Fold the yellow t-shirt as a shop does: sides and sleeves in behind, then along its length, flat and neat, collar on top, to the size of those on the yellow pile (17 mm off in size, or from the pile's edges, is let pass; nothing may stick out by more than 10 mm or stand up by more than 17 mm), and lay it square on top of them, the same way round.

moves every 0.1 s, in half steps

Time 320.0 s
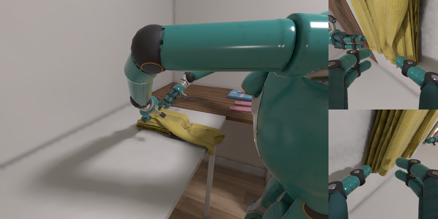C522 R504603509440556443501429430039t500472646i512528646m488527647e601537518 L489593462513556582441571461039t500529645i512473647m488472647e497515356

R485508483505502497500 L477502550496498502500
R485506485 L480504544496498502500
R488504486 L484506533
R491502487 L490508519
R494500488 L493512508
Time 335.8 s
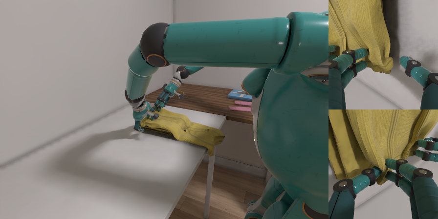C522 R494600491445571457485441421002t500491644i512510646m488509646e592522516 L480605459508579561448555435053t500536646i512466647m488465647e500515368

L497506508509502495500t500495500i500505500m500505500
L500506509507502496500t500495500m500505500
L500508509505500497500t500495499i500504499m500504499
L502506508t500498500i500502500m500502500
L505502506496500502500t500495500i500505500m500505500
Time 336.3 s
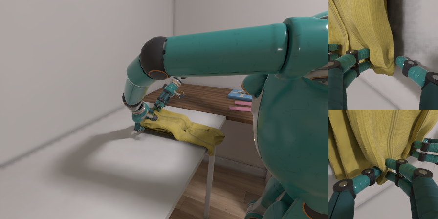C522 R494600491445571457485441421002t500491644i512510646m488509646e592522516 L480606461512574566449561439040t500529645i512472646m488471646e500521367

L505496504486496507500
L507492505477494512500t500496500i500505500m500504500
L507492505473492514500t500495500i500505500m500505500
L506492503471490513500t500495500i500505500m500505500
L504492503471490513500t500495500
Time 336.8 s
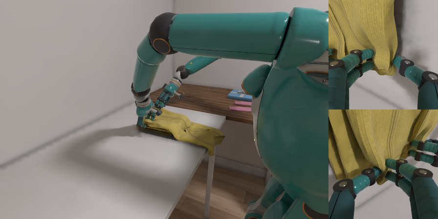C522 R494600491445571457485441421002t500491644i512510646m488509646e592522516 L481605462502585553448546428030t500524645i512478647m488476646e506507381

L502492504473492514500t500495500i500504500m500505500
L502494504477494512500t500494498i500505499m500504499e539474554
L502494504482496509500t500486494i500512496m500511496
L502498504t500479490i500518493m500517493e510496515
L503498505500500500500t500481492i500516494e495504494
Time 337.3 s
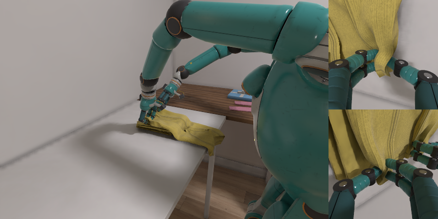C522 R494600491445571457485440421002t500491644i512510646m488509646e592522516 L482603463490593534449525418004t500509641i512489644m488488643e515500393

L502500504509502495500i500512496m500511497
L500498504512504494500m500511497
L500500500514504493500t500487494i500512495m500512496
L500500500514504493500i500513495m500512495
L500498500513504495500t500486494m500512495
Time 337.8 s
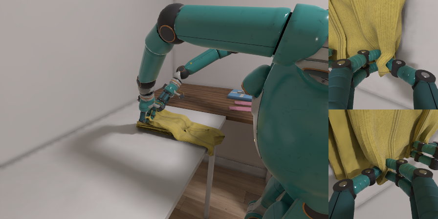C522 R494600491445571457485440421002t500491644i512510646m488509646e592522516 L482603464495590543448534422002t500508641i512490644m488489644e509503385

L500498500513504495500
L500496500513504495500t500486493i500514494m500513495
L499498498512504496500t500486493
hold
Lt500485493m500514494
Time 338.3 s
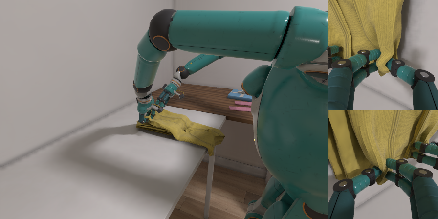C522 R494600491445571457485441421002t500491644i512510646m488509646e592522516 L482602464500585553447545428001t500508642i512490645m488489645e505507378

Li500515494
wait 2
Lt500485492i500516493m500515494
R502496499499498503500 L500496500504500500500
R507488501499498507500 L502484499511502503500
R512482501499496512500 L501476497519504506500t500484492
